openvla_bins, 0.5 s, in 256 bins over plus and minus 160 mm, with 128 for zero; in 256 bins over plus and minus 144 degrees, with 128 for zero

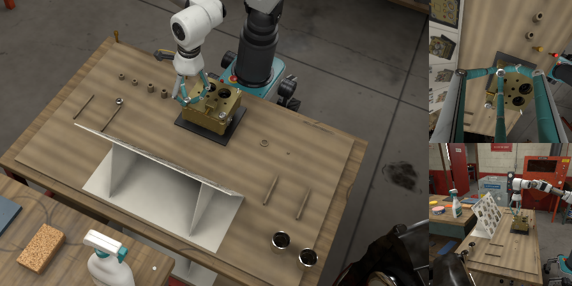R -80 -127 1438, -7 56 83, 60 -64 48, 18, tips 0 -15 199, 14 8 199, -13 8 199. Base. Camera 1250, 7 -56 -83

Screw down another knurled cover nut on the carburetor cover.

127 128 128 124 160 175 4 128 129 128 127 128 128 129 128 128 128 128 128
